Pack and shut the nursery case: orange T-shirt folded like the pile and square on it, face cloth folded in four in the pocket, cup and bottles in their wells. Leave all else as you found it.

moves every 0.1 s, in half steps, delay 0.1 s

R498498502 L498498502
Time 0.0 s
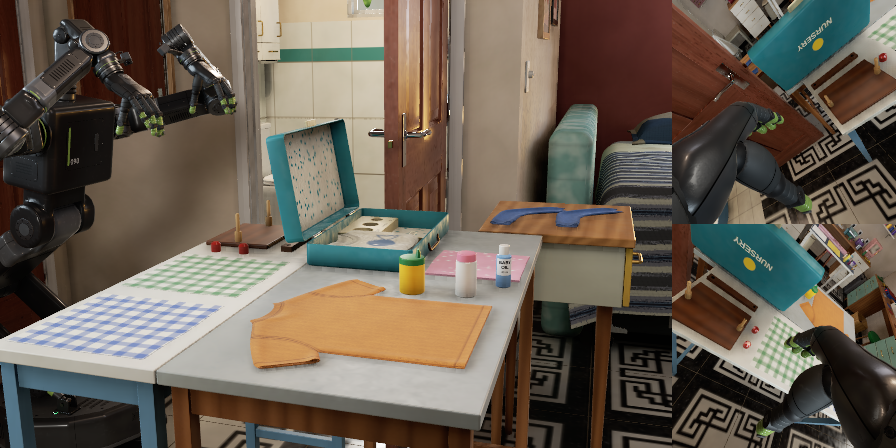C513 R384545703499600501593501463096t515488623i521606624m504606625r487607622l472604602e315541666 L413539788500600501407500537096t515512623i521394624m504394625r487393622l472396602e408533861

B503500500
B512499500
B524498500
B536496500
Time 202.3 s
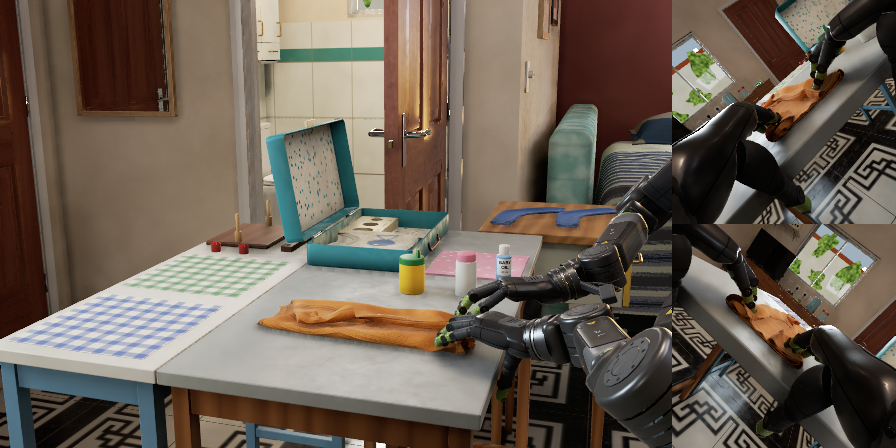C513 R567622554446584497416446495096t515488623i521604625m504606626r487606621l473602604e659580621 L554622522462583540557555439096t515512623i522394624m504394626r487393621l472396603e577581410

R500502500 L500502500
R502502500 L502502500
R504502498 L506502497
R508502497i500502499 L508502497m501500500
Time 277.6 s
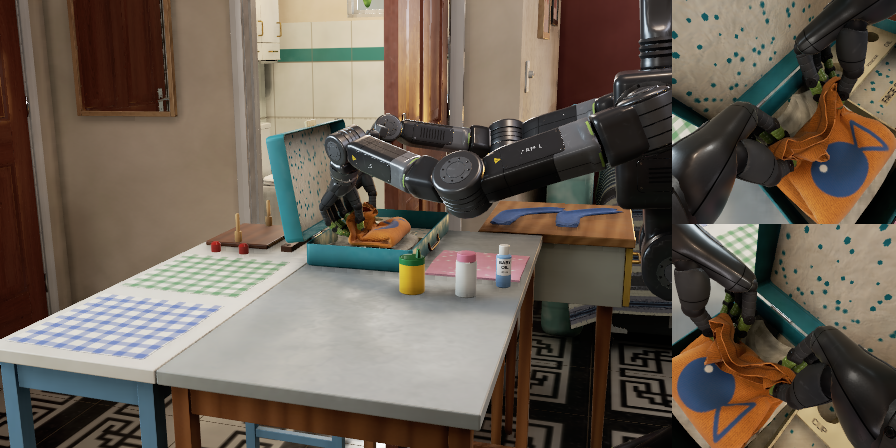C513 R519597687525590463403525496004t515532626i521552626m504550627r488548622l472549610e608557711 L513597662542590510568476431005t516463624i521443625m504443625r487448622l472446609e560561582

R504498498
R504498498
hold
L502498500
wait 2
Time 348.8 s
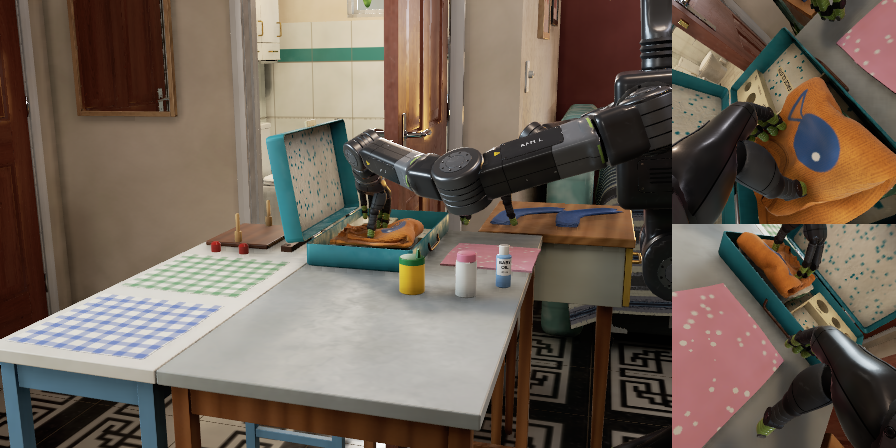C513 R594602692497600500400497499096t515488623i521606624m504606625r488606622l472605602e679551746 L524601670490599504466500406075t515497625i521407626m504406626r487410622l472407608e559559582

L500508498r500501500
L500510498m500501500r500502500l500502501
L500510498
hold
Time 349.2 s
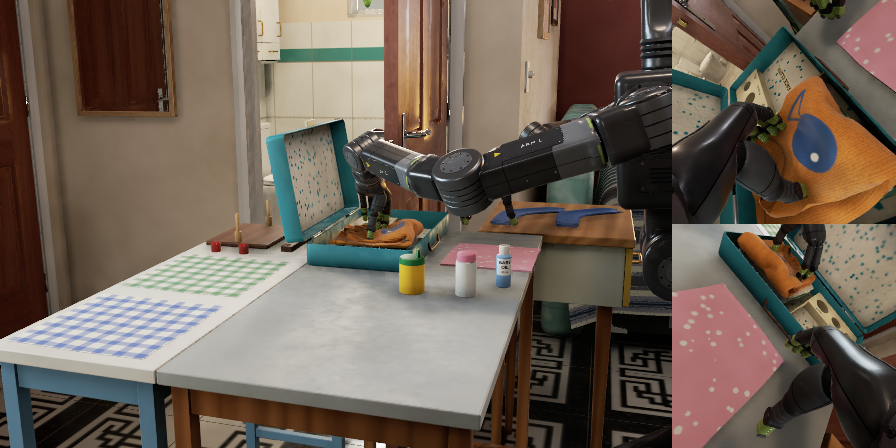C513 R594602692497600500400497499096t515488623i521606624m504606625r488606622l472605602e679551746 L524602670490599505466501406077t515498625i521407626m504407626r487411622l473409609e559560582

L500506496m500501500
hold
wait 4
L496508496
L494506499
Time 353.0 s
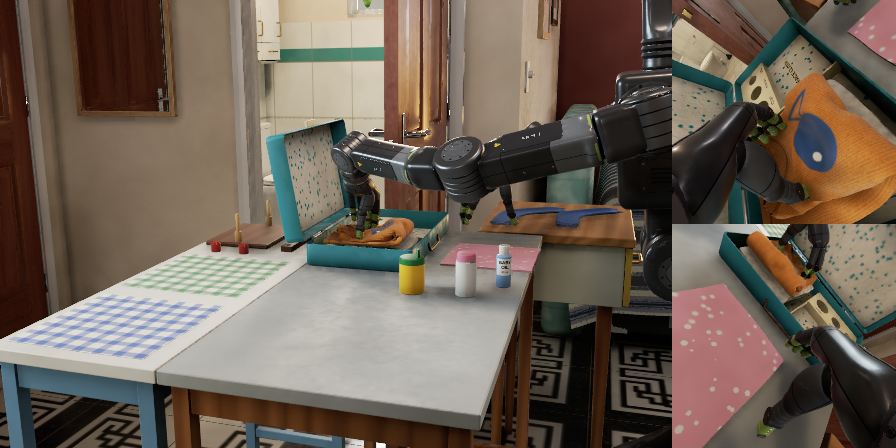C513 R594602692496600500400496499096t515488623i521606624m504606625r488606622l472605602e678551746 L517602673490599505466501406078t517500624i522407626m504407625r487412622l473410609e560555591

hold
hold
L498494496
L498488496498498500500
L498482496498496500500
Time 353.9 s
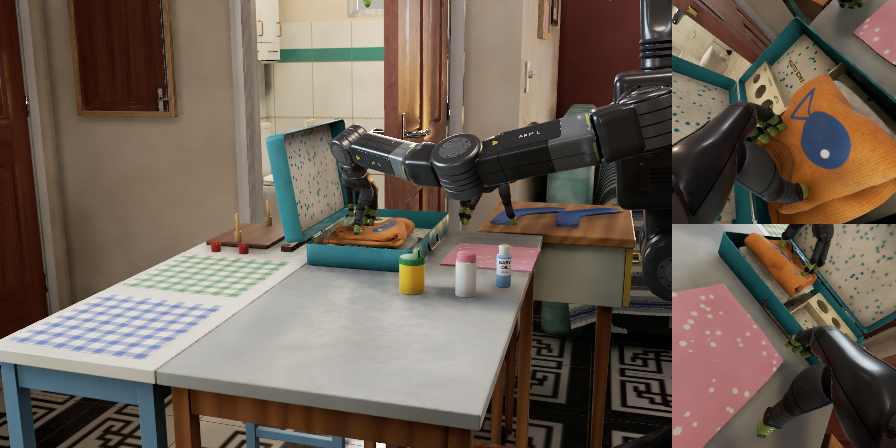C513 R594602692497600500400497499096t515488623i521606624m504606625r488606622l472605602e678551746 L517597673490599503468500405077t515500624i521407626m504408625r487412622l473410609e559553589

L505474493500488498500t500503500i500497500m500496500r500491500l500492497
L509472489500482498500t500504500i500496500m500495500r500491500l500492497
L510470483502478496500t500503500i500497500m500497500r500496500l499494497
L514470478502472496500
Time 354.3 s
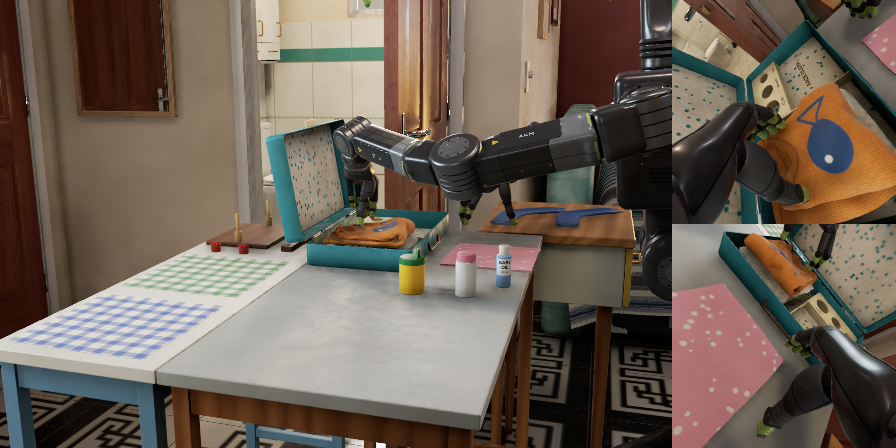C513 R594602692497600500400497499096t515488623i521606624m504606625r488606622l472605602e679551746 L518592671491600502478500402086t515504624i521403626m504403626r487402622l473403606e558554584

L515470474502468496500t500502500i500498500m500498500r500498500l499497499
L517472476502466498500
L519476476504464498500t500502500i500499500m500498500r500498500l499496498
L521480475504464498500l500498499e495502452
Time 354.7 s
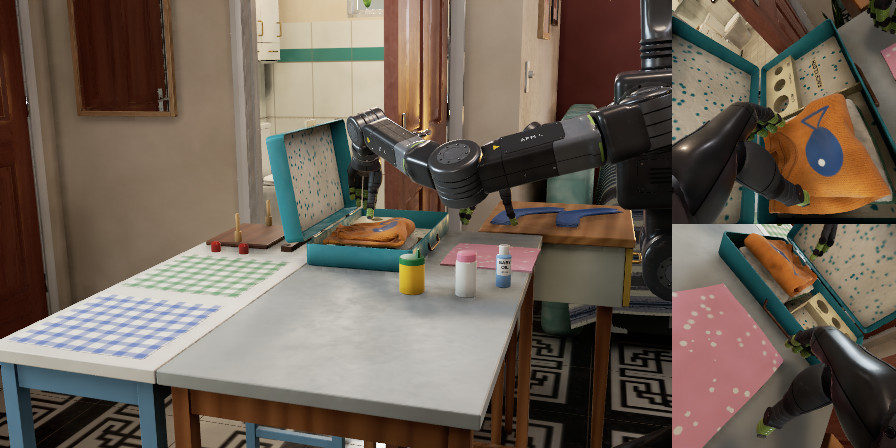C513 R594602692497600500400497499096t515488623i521606624m504606625r488606622l472605602e679551746 L521587667493600501500501400091t515506624i521400626m504401626r487400622l472401605e556555573

L521482473504466496500i500498500m500498500r500498500l500498499
L521482475504468498500
L521488473504470498500t500501500m500498500r500498500
L521492473504470498500
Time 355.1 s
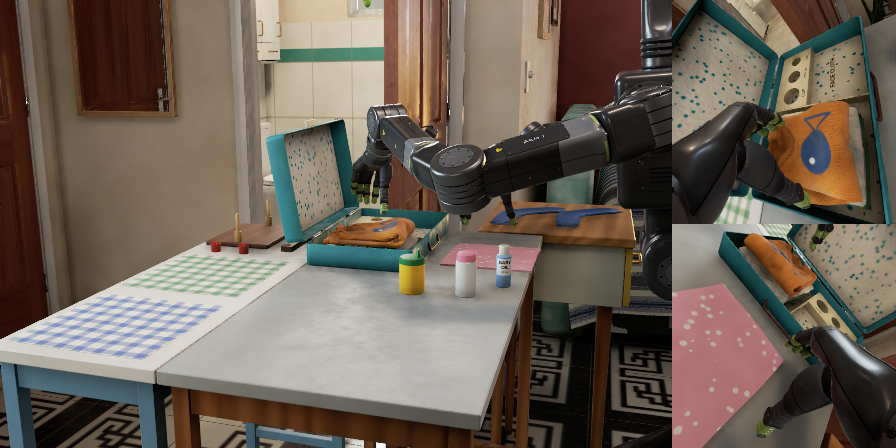C513 R594602692497600500400497499096t515488623i521606624m504606625r488606622l472605602e679551746 L525584663494600502521504402094t515508624i521398625m504399626r487398622l472399604e555556567

L523494469504470498500t500502500i500499500m500498500r500498500l500499499
L527494471504472500500
L529492469506472501500t501502499i500498499m500498499r500498500l500498499
L531494470506472501500m500499500
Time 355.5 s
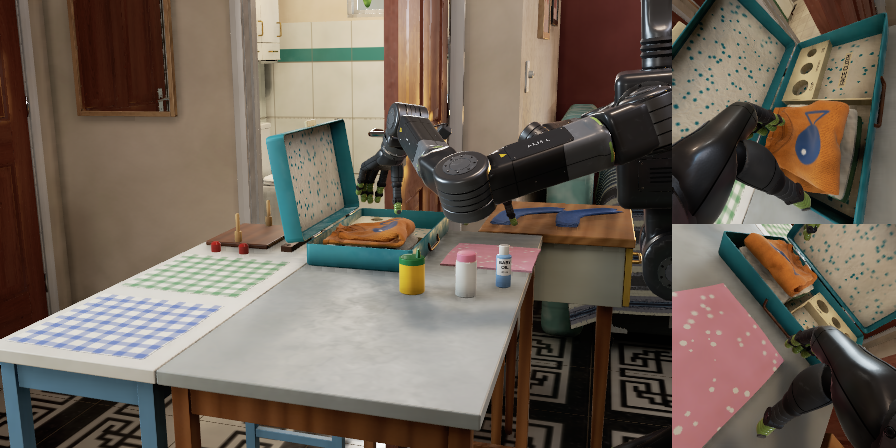C513 R594602692497600500400497499096t515488623i521606624m504606625r488606622l472605602e679551746 L530583657494600504543507410096t515510624i521398626m504397626r487396622l472400605e556559558

L533496468506470501500t500501500i500497499m500498500r500498500l500496498
L534496466504470502500t500501500l500498499
L536498464506472501500i500495499m500498500l500499499
L536498464506472501500t500502500r500499500
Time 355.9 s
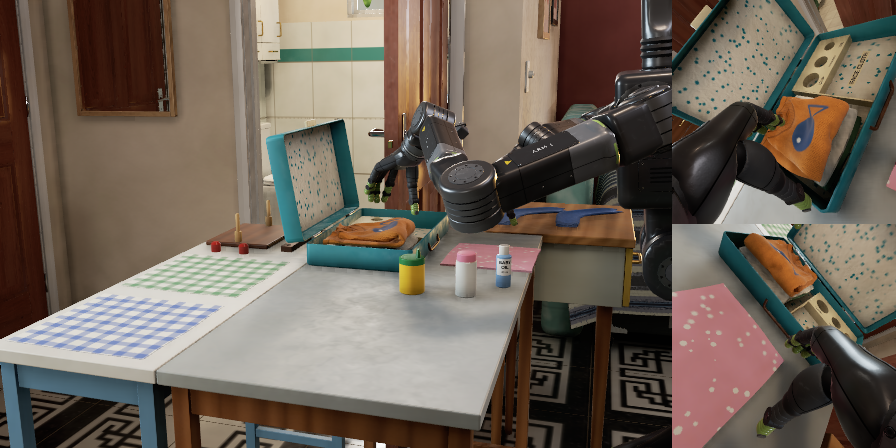C513 R594602692497600500400497499096t515488623i521606624m504606625r488606622l472605602e679551746 L537582651492599507561511421096t515511624i521397625m504395626r487394622l472396603e558562552

L534500466504474502500e506508481
L522498477502482502500
Li500499500
hold
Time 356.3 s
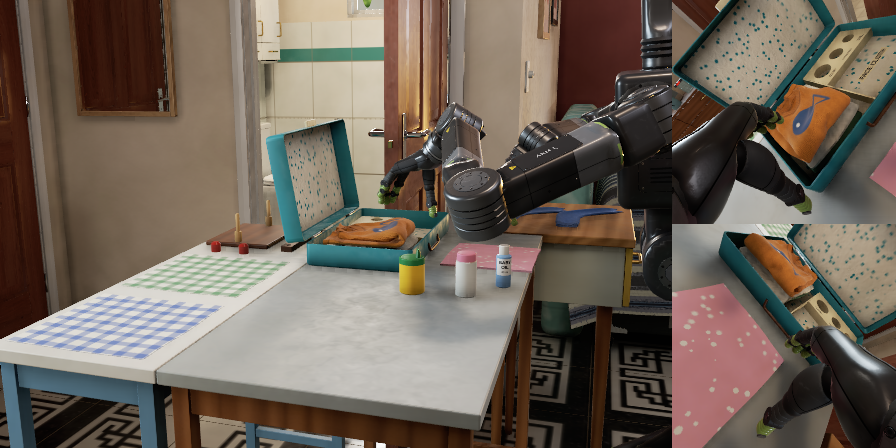C513 R594602692497600500400497499096t515488623i521606624m504606625r488606622l472605602e679551746 L542582645489599509571514431096t515512623i521395624m504394625r487393622l473399604e559563549

Ll499496498
hold
L502498498
hold
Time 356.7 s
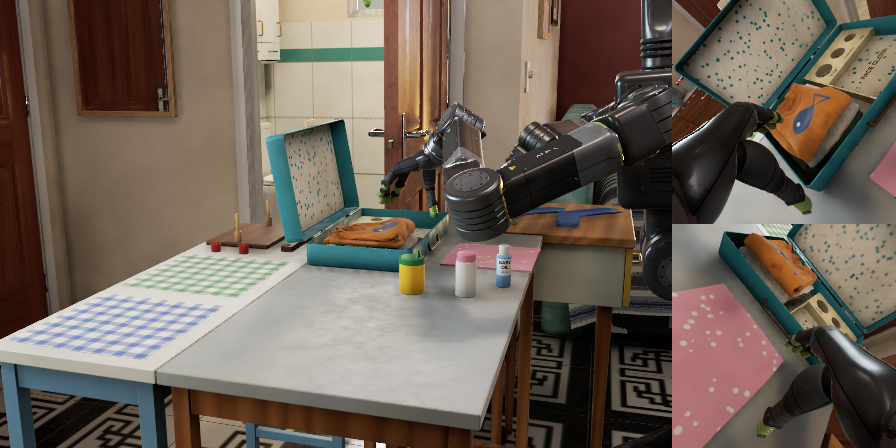C513 R594602692497600500400497499096t515488623i521606624m504606625r488606622l472605602e679551746 L542582645489599509572514432096t515512623i521394624m504394625r487393622l472396602e559563549

hold
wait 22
B499499500
B493495500
B482488501
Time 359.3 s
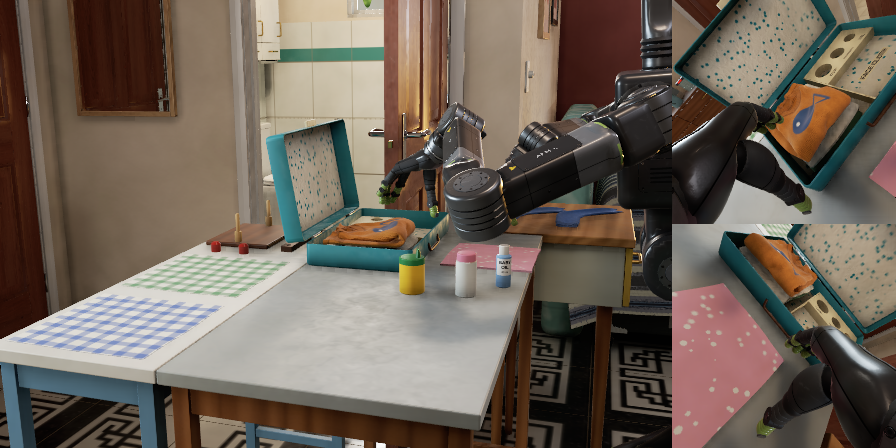C513 R595602692497600500400497499096t515488623i521606624m504606625r488606622l472605602e680551747 L542583646490599509572514432096t515512623i521394624m504394625r487393622l472395602e560563550

B469479501
B458472501
B452468501
B450467502
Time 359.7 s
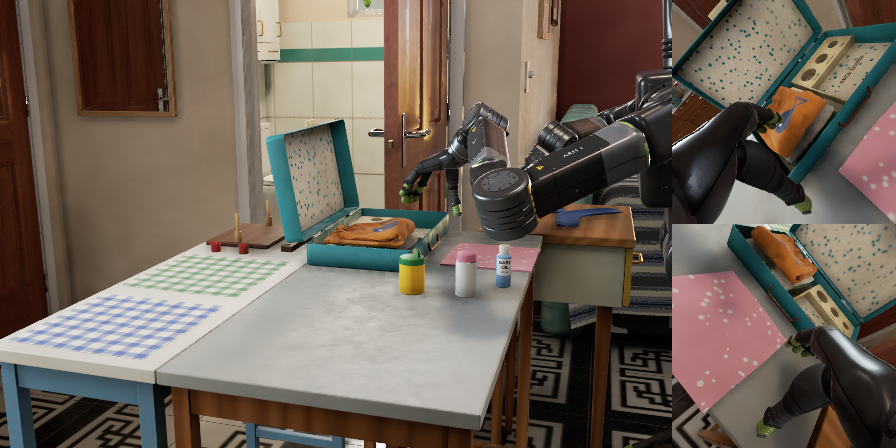C513 R613602696497600500400497499096t515488623i521606624m504606625r488606622l472605602e698550751 L561582649489599509572514432096t515512623i521394624m504394625r487393622l472395602e578563553

B454469502
B461473501
B472481500
B484490500
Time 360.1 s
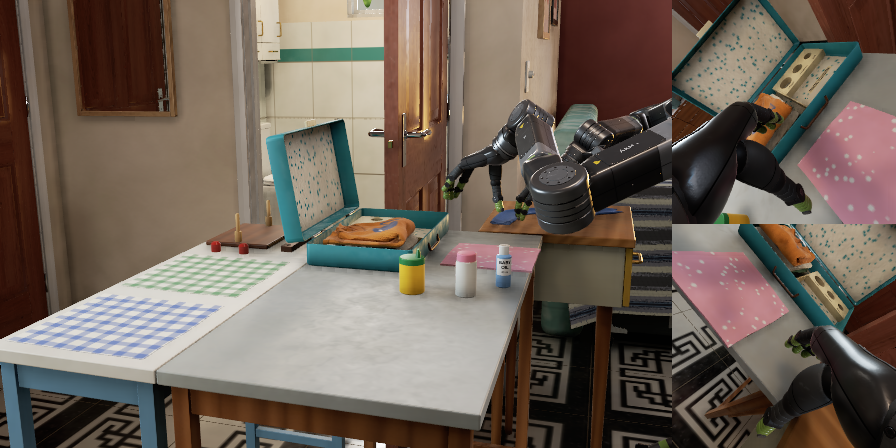C513 R633602701496600500400496499096t515488623i521606624m504606625r488606622l472605602e716551756 L581582654489599509572514432096t515512623i521394624m504394625r487393622l472395602e598563558

hold
hold
hold
hold
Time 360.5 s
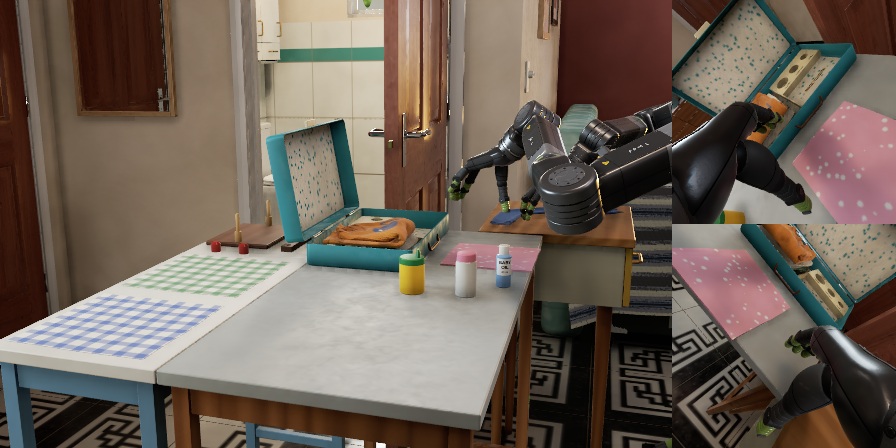C513 R633602700497600500400497499096t515488623i521606624m504606625r488606622l472605602e717551756 L581583654489599509572514432096t515512623i521394624m504394625r487393622l472395602e599563558

hold
hold
hold
hold
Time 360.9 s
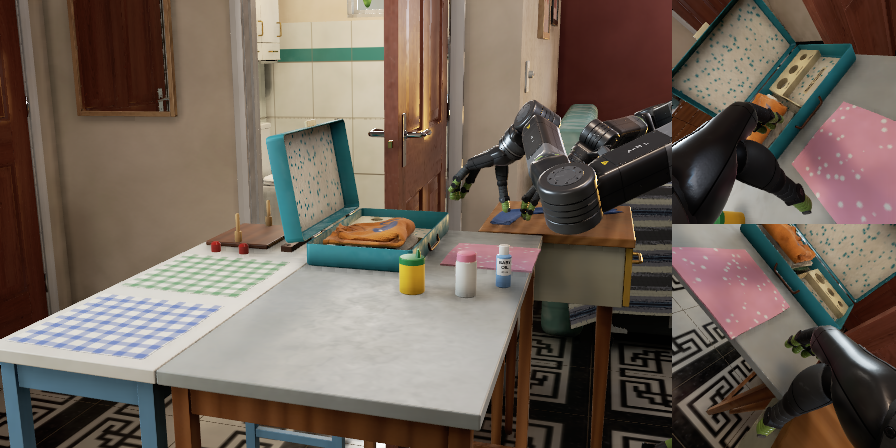C513 R634602701497600500400497499096t515488623i521606624m504606625r488606622l472605602e718551756 L582582654489599509572514432096t515512623i521394624m504394625r487393622l472395602e599563558

hold
hold
hold
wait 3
R499500494500500504500 L513506486502500502500
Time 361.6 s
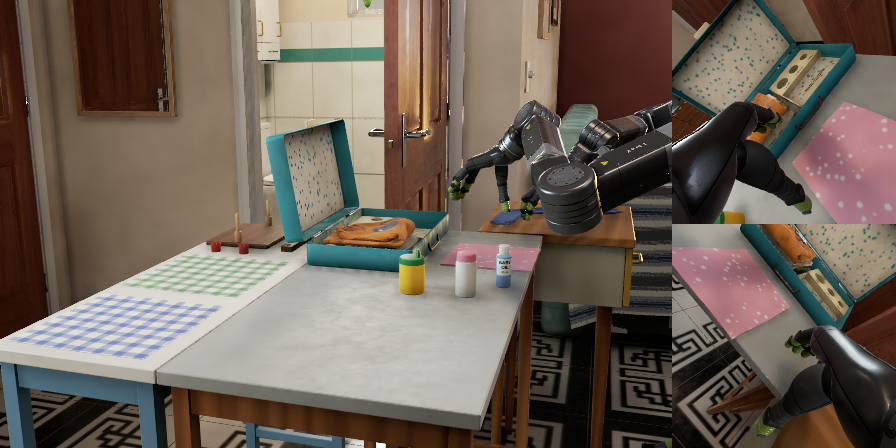C513 R633602701497600500400497499096t515488623i521606624m504606625r488606622l472605602e718551756 L582582654489599509572514432096t515512623i521394624m504394625r487393622l472395602e599563558

R499502488501500508500 L523514473505500506500
R498504484499500512500 L530520462507500507500
R498504482499500512500 L531522458507502507500
R498506482500500514500 L533524454509502507500
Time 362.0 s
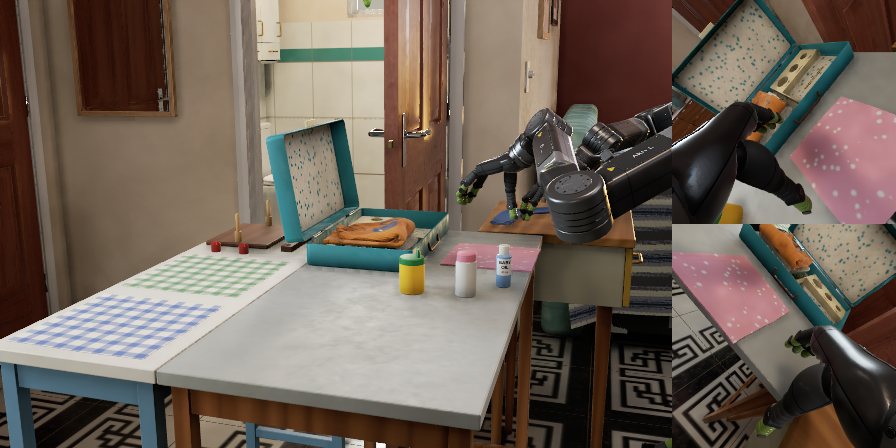C513 R633603699490599500401490499096t515488623i521606624m504606625r488606622l472605602e718552756 L587586648485598513571520433096t515512623i521394624m504394625r487393622l472395602e603567550

R498506480500500514500 L533526454509502509500
R496508478500500516500 L535528458509500509500
R495510476500500516500 L538532461509500509500
R495512474500500516500 L539534467509500509500
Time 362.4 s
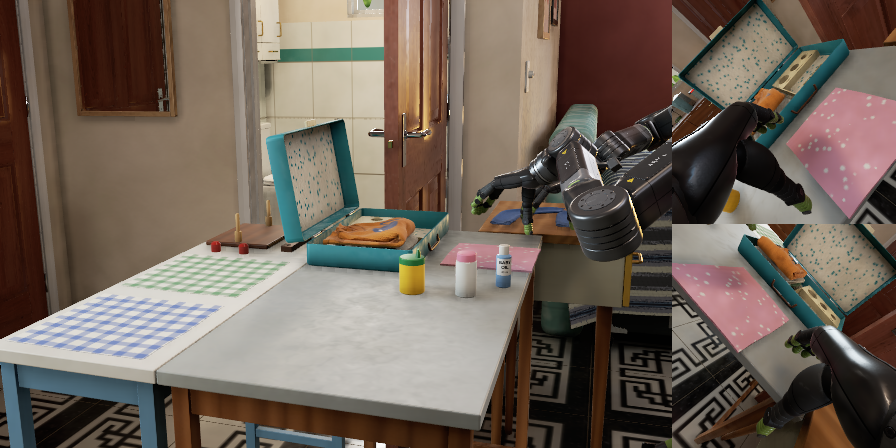C513 R631605695479598499402479499096t515488623i521606624m504606625r488606622l472605602e719556754 L593592640479596519569529434096t515512623i521394624m504394625r487393622l472395602e610571538

R495512472500500518500 L537534472509502511500
R494512468500500520500 L536536478511500511500
R494514464500500520500 L536540482511500511500e544522463
R491516461501502522500 L537542486512500513500
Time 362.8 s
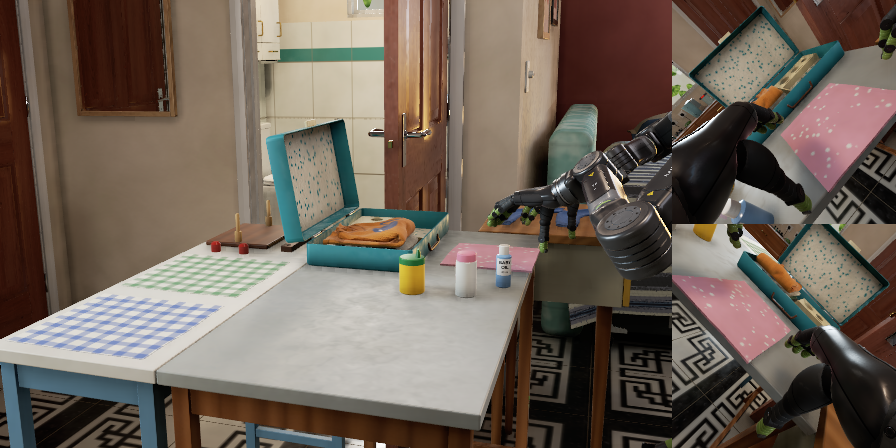C513 R630607689468595499405468499096t515488623i521606624m504606625r488606622l472605602e719562753 L600598636473593525567537436096t515512623i521394624m504394625r487393622l472395602e617575531

R487518461501502522500 L535542488512500513500
R488520463500500520500 L529542491511500511500
R490518465500500518500 L523540491509500509500
R493520473500500514500 L515540494507500507500
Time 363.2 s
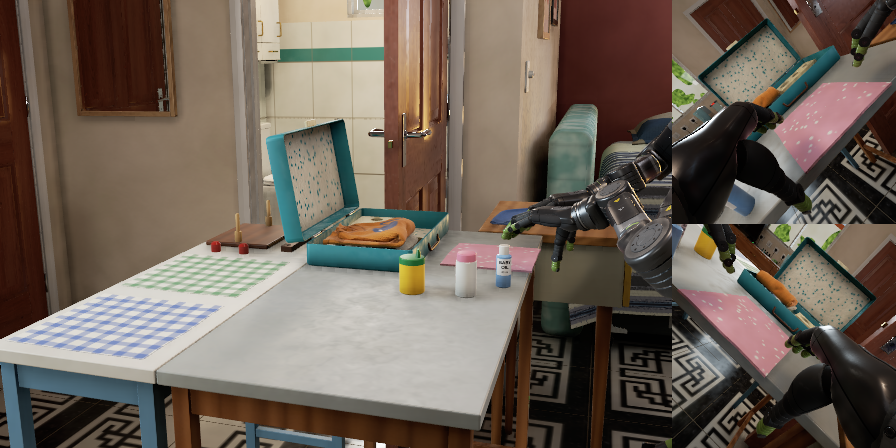C513 R627610682455589500411455499096t515488623i521606624m504606625r488606622l472605602e718573747 L606606634465588533563548439096t515512623i521394624m504394625r487393622l472395602e627580525

R494520481499500510500e498526484 L512538497505500506500
R495522489501500506500 L508534501505500506500
R497520490501500506500 L506528501
R499520492 L504526502502500502500
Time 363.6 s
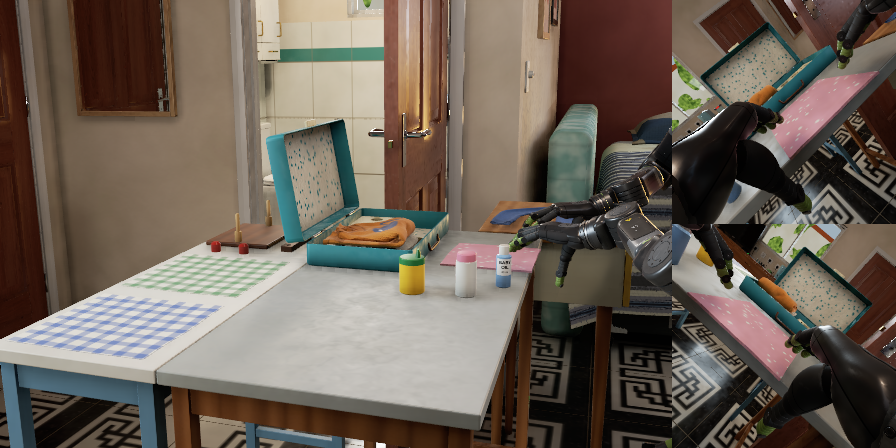C513 R626615678448586500414448499096t515488623i521606624m504606625r488606622l472605602e718580743 L608614634461585536561553441096t515512623i521394624m504394625r487393622l472395602e634584523

R499520492 L504526500502500502500e510504499
R500518496500500502500 L502524498502500502500
R500518496 L500520498
R500516500 L500518498
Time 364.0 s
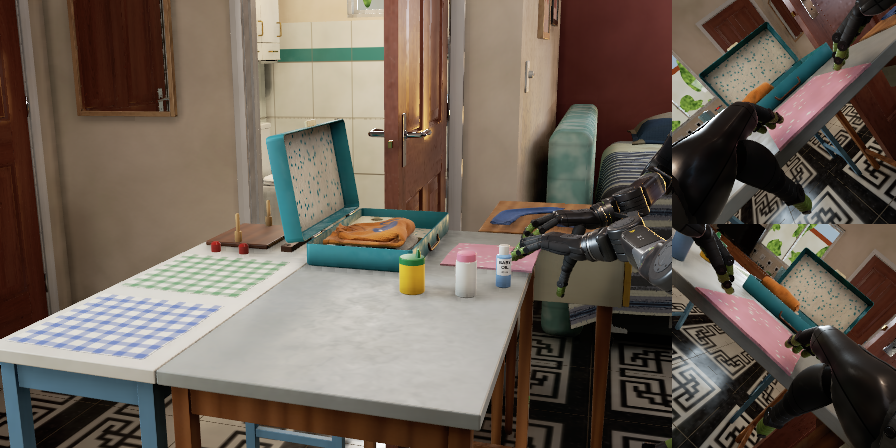C513 R626619677447585500415447499096t515488623i521606624m504606625r488606622l472605602e719582741 L609619633460584537560554442096t515512623i521394624m504394625r487393622l472395602e636585522

R500514500 L500514502
L500508502
R500502500
hold
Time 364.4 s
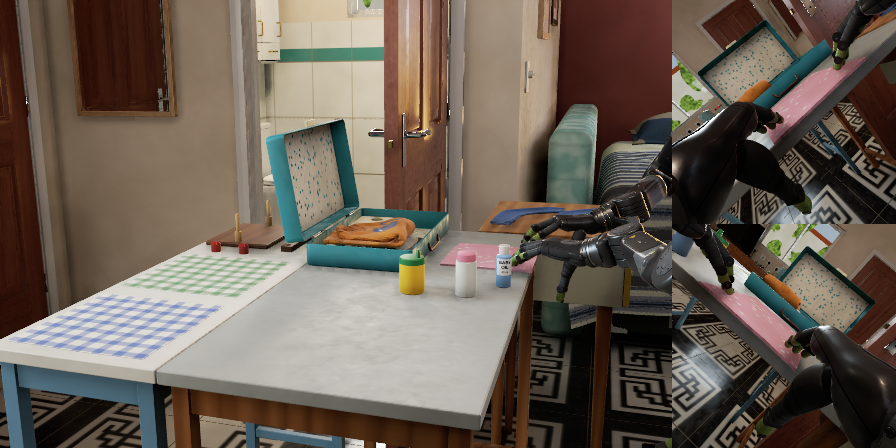C513 R626621677447585500415447499096t515488623i521606624m504606625r488606622l472605602e720582740 L609621634460584537560554442096t515512623i521394624m504394625r487393622l472395602e637586523

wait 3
R496500502 L498500502
hold
hold
L498498500
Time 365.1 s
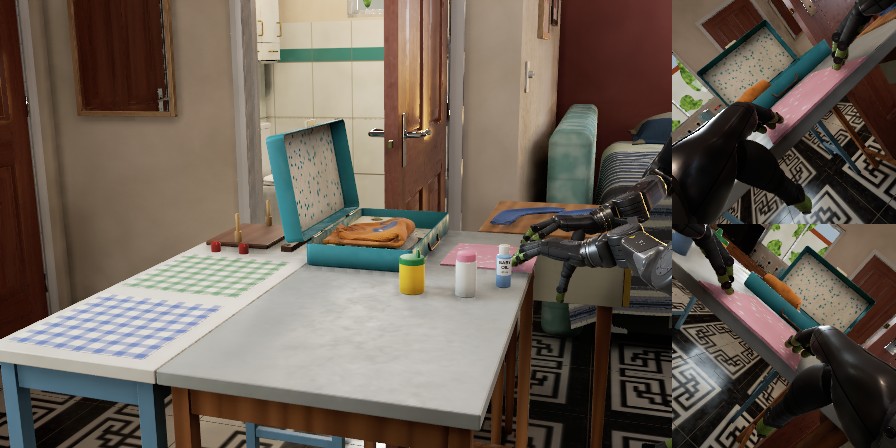C513 R626621677447585500415447499096t515488623i521606624m504606625r488606622l472605602e720582740 L609621634460584537560554442096t515512623i521394624m504394625r487393622l472395602e637586523

R500498500
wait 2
R500502500 L500502500
R500506500 L500506500
R498508500 L500508500
R498506500 L498508500
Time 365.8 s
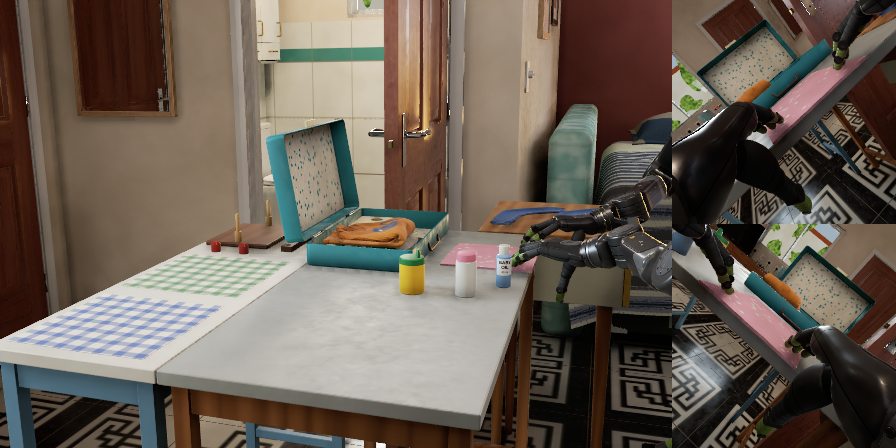C513 R626622677447585500415447499096t515488623i521606624m504606625r488606622l472605602e720583740 L609622634460584537560554442096t515512623i521394624m504394625r487393622l472395602e637586523

R498504500 L498506500
R500504500 L498506500
L500504500500500500500m500501500
R500504500
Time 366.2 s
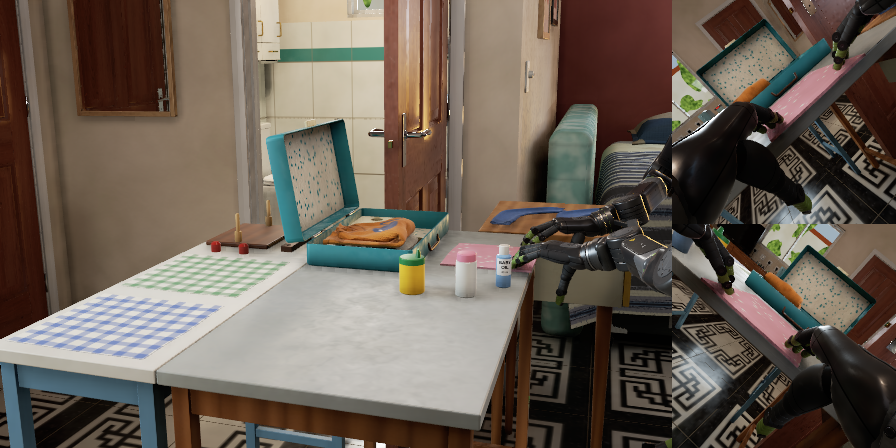C513 R626623677447585500415447499096t515488623i521606624m504607625r488606622l472605602e720583740 L609623634460584537560555442096t515512623i521394624m504392625r487393622l472395602e638587523

Ri501500500m500499501 L502502500m500502500
R504502500 L504502500
R506502497 L506502497i499501501m500503501
R508502497 L508502497
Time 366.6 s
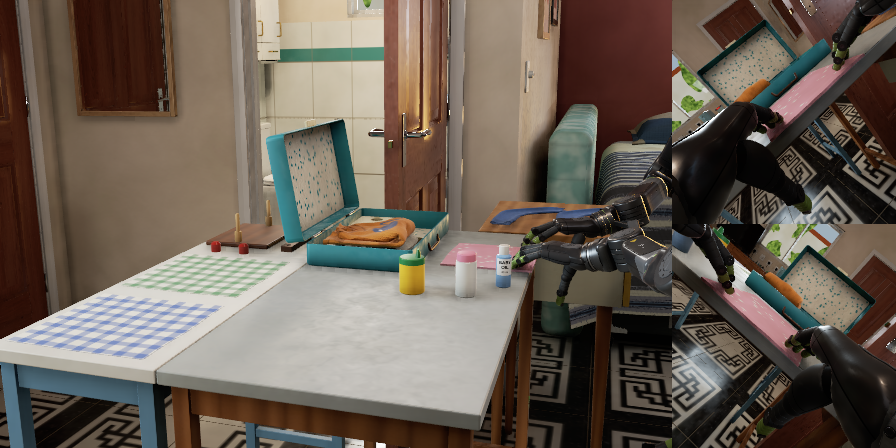C513 R627623677446584500416446499096t515488623i521607623m504608625r488606622l472605602e721583740 L609623634460584537560555442096t515512623i521393624m504392625r487393622l472395602e638587523

R508502497i500498501m501497501 L509502495i500502501m500504501
R508502497m501496501 L509502495i500502501
R508502497i500497501 L509502495
R508502497i500496501m500495501 L510502497i500503501m501505501
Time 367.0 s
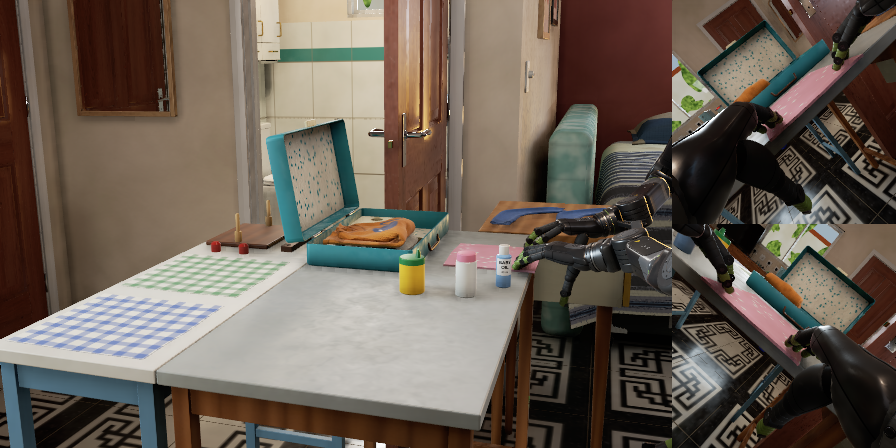C513 R628623676446584500416446499096t515488623i521607624m504609625r488607622l472605602e722583740 L611623633460584537560555442096t515512623i521393624m504392625r487393622l472395602e639587522

R508502497i500495501m500495501 L508502497
R506502497i500495501 L506502497m501505501
R504502498i500494502m500495501 L504504498m500505501
Ri500493502
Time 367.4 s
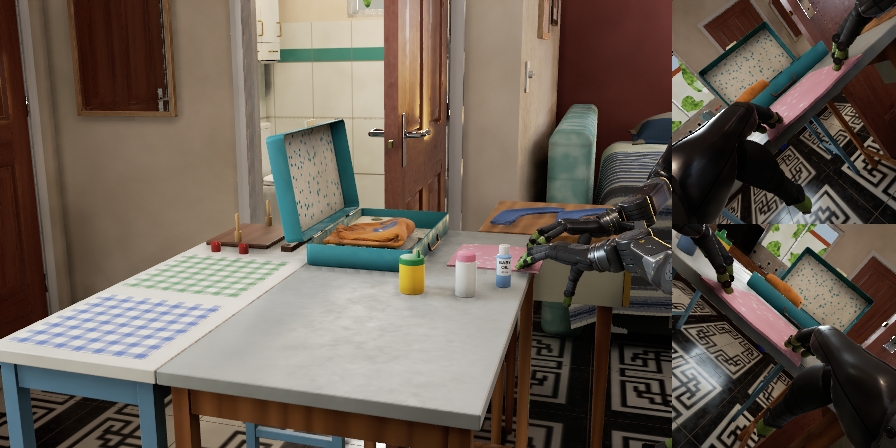C513 R629623676446584500416446499096t515488623i521605624m504607625r488607622l472605602e723583739 L613623633460583538560555442096t515512623i521394624m504393625r487393622l472395602e640587522

Ri499491502m500495500 Lm500506501
R500504500i499490502 Li501503501
Ri499490502
R500504502500500498500t500504501i500492502m500495500r500496500l500497502 L498502500t500495502i500506502m500504501r500504500l500503502
R498502502500500500500i500496502 L496498502500500500500t500490503i500508502m500503501r500508500l501506503
R496500502500500502500t500506501 L495494507t500494501i500507501m500504500r500503500l500502501
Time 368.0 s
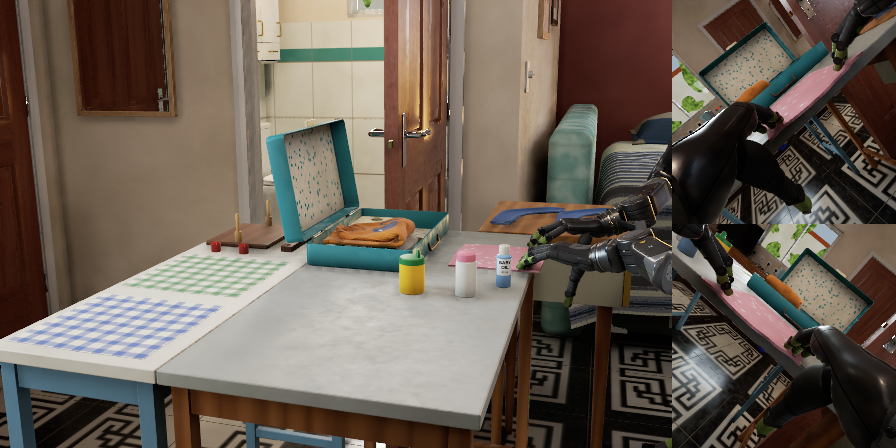C513 R629622675446584500416446499096t515490623i521602625m504604625r488604622l472603603e723583739 L613623633460583538560555442096t515510624i521395624m504393625r487395622l472397603e640587522

R494498503500500504500t500506501i500498500m500494500r500495500l500496502 L493494507502500502500t500496500i500507501m500505500r500504500l500503501
R490496501500500504500t500504501i501500500m500494500r500495500l500494503 L491494507502500504500t500499499i500506500m500508500r500504500l500504502
R488496501500500504500i500502499m500494500r500495500l500497502 L491496507504500504500t500497499i500506500m500511500r500504500
R488494499498500504500t500505500m500491500r500493500l500496502 L491496509504500504500t500493500i500509500m500508500r500506500l500507503
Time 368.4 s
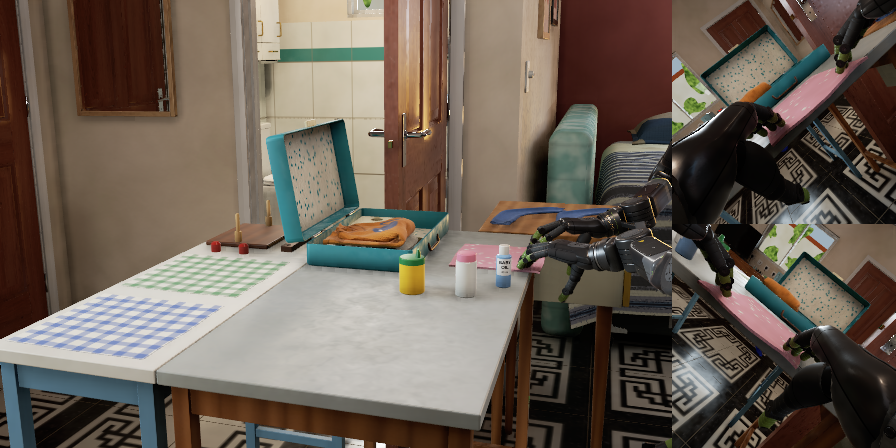C513 R628622676443582500418443499089t515496624i521601625m504598625r488598622l472598606e723584739 L612622634458582539559557443087t515503624i521402625m504400625r487402622l472402605e640588522

R486494500498500504500t500507500m500494501r500495500l500497501 L493496507t500495500i500506500m500505500r500510500l500506503
R486492500500500504500t500494498m500492500r500492500l500493503 L493494507502500502500t500494500i500506500m500507500r500511500l500508503
R488492499t500491498l500491502 L491494505t500495500i500507500m500510500r500510500l501507502
R490492501t500491499m500492500r500492500l500490502 L491494507t500491500i500510500m500512500r500505500l501507501
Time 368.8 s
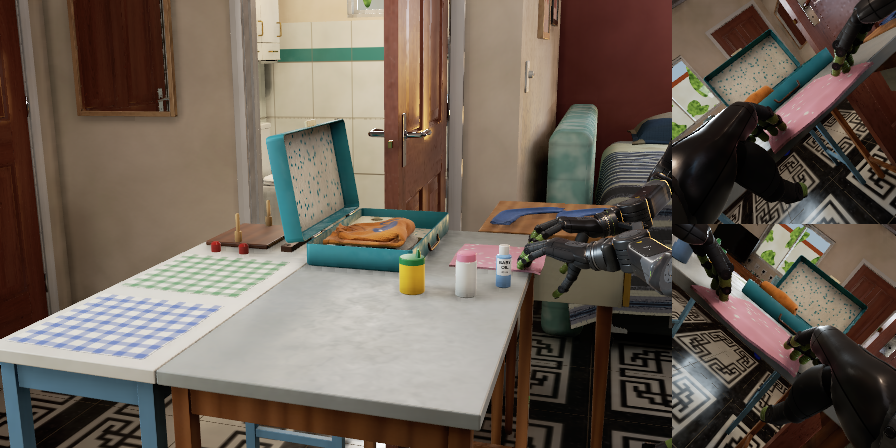C513 R626621676441581500419441499084t515498625i521603625m504590625r488591622l472592608e722584739 L610621635456580541558560444072t515497624i521410625m504409625r487412622l472410609e640588523

R490494501t500498500i500499500m500494500r500494500l500495501 L491494507500500502500t500489500i500506500m500510500r500505500
R490494501500500502500t500508501i500495501m500501500r500501500l500505499 L491494507t500492500i500508500r500508500l500506500
R490494499t500506500m500498500r500498500l500499500 L493494505t500491500m500505500r500505500l499503500
R490492501500500500500t500510500i500490500m500493500r500493500l500491500 L493492505i500508500m500508500r500507500l500506500
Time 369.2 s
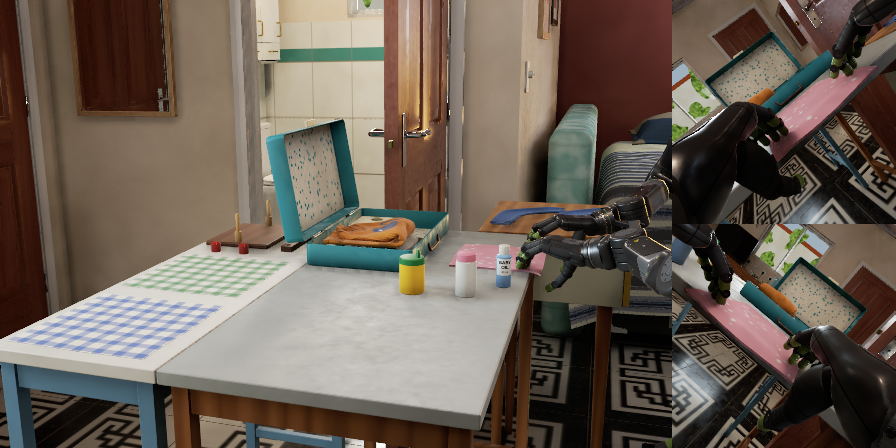C513 R624619676440580500420440499082t515496625i521600625m504585625r488586622l472588609e721585738 L609620637456580541557561444051t515486624i521419625m504420625r487420622l473418610e639589524

R490490501500500496500t500511500i500488500m500488500r500488500l500487500 L493490505498500496500t500491500i500510500m500510500r500506500l500509500
R490488501499500494500t500512500i500489500m500488500r500488500l500490500 L495490507497500494500t500498500i500502500m500501500l500506500
R492488499499500492500t500512500i500489500m500488500r500488500l500489500 L497488506495500494500t500501500i500500501m500501500r500502500l500501500
R494488499499500492500t500511500i500488500m500488500r500488500l500488500 L497486506495500494500t500498500i500503500m500505500r500505500l500501500
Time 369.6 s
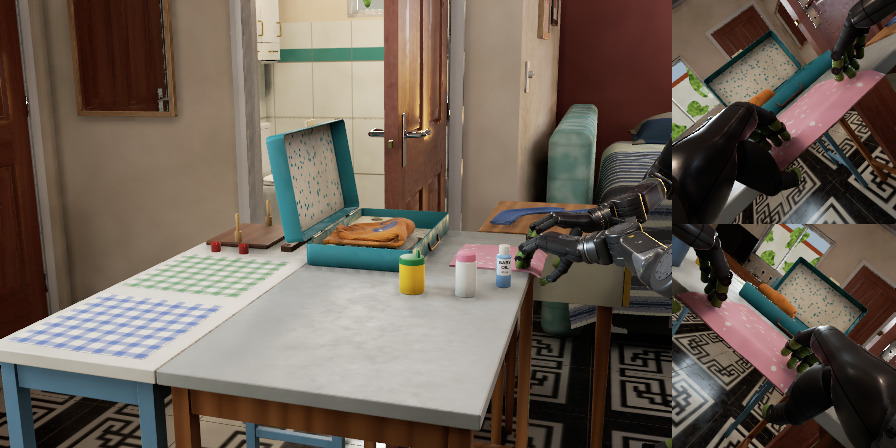C513 R622618676442582500418442499056t515509624i521587626m504573625r488574622l472575609e718584739 L608618638458581540558558444038t515479624i521426625m504426625r487427622l473426610e637588526

R496488498t500511500i500489500m500493500r500493500l500495500 L496486504496500496500t500491500i500511500m500512500r500510500l500507500
R496490498502500496500t500511500i500488500m500495500r500495500l500494500 L496490504498500496500t500488500i500513500m500512500r500513500l500510500
R496490498t500511500i500488500m500495500r500495500l500496500 L496490502498500498500t500488500i500511500m500506500r500506500l500511499
R496492498500500498500t500511500i500487500m500495500r500495500l500494500 L496492502t500490500m500506500r500506499l500506499
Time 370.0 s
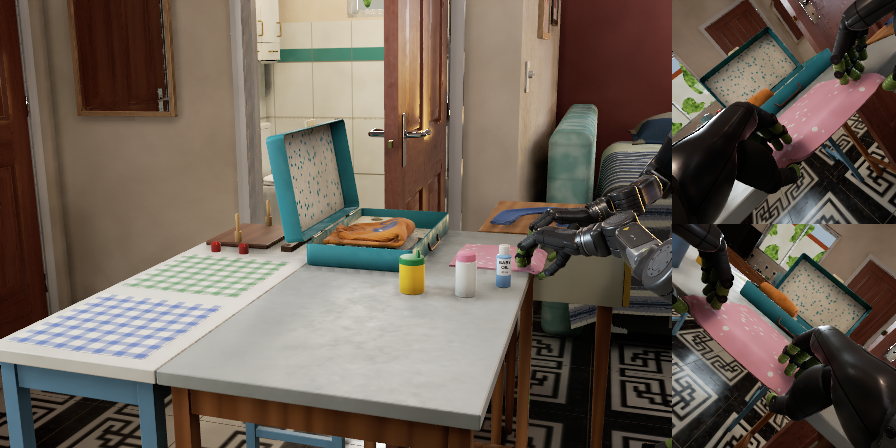C513 R622616675445584500416445499031t515522625i521572626m504564625r488564622l472565610e716584740 L607616639460583538560555442020t515471624i521436626m504437626r487437622l472433610e634588527

R496494498t500512500i500487500m500495500r500495500l501496500 L496492502t500497500i500505500m500506500r500504499l500506500
R496494498500500498500t500505500i500494500m500495500r500495500l501496500 L498494504498500498500t500496500i500505500r500506500l500505500
R496494498t500505500i500493500 L498494504t500498499i500503499m500501499r500507500l500507500
R496494500t500505500i500493500m500495500r500495500l500494500 L498496502t499500500i500502500m500501500r500504500
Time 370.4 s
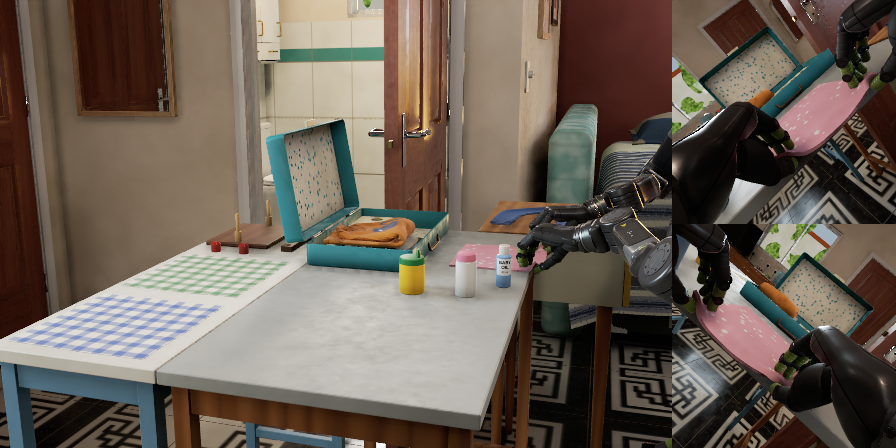C513 R621614675446584500416446499011t515533625i521560626m504557626r488558622l473559610e715584740 L607614639460584537560554441007t515465625i521443626m504443626r487443622l472441609e633588528

Rm500495500r500495500l500494500 L498496500t500495500i500506500m500505500r500504500l500505500
R498496500t500506500i500492499m500494500r500495500l500494500 L498496500t500496500i500504500m500505500r500505500l500505500
R500498500500500498500t500507499i500492498m500494499r500494500l500494500 Lt500495500i500507499m500506500l500505500
R500498500t500509499m500493499r500494500 Lt500493500i500507498m500506500r500505500l501505500
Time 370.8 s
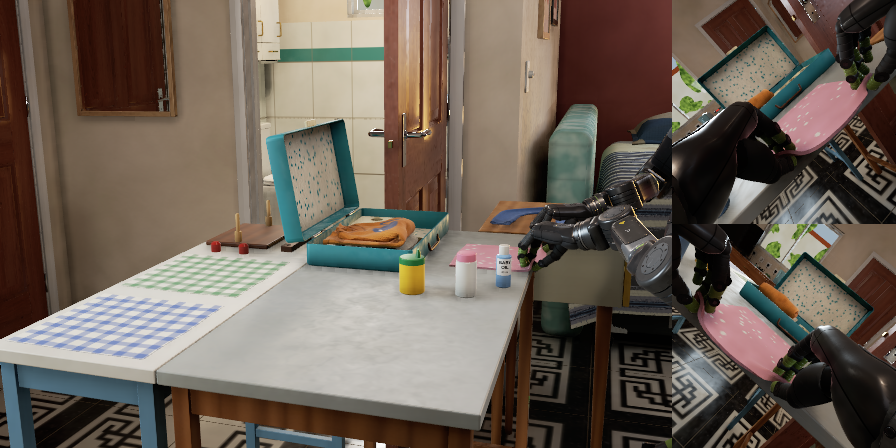C513 R621614675446584500416446499005t515535625i521554626m504554626r488553622l473553610e715584740 L607614639460584537560554441002t515463625i521446626m504446626r487448622l472446609e633588528

Rt501509497m500496498 Lm500506499
Rt501514496i499493498m500494497 Lt500494498i499505498m500503498
Rt501519494i499490497m500493496 Lt501488496i498508497m500505497
Lt501484494i498510496m500506497
